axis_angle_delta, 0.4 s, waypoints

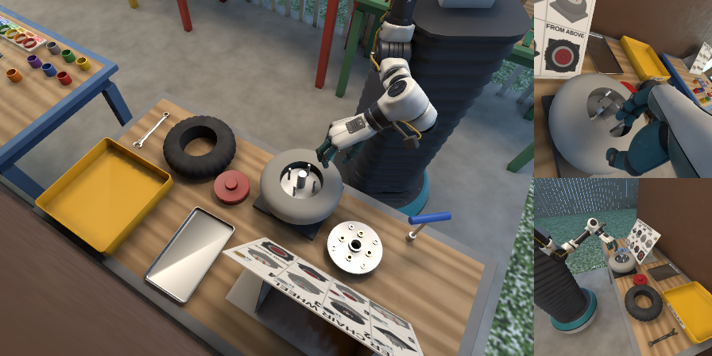R 440 -367 173, 4 -15 -99, 24 -96 16, 39, tips 15 20 124, 24 74 125, 6 74 126, -10 40 66, -21 39 59. Base. Camera 921 -519 887, -51 -3 -86, -3 100 -1

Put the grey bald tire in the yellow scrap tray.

position: -0.1 0.0 -0.8; rotation: -0.23 0.90 0.37 0.4; gripper: 4.6; thumb: 0.0 -0.6 0.0; index: 0.0 0.6 0.0; middle: 0.0 0.5 0.0; ring: 0.0 0.0 -0.1; little: -0.1 0.0 0.0
base: 0.0 0.0 0.0
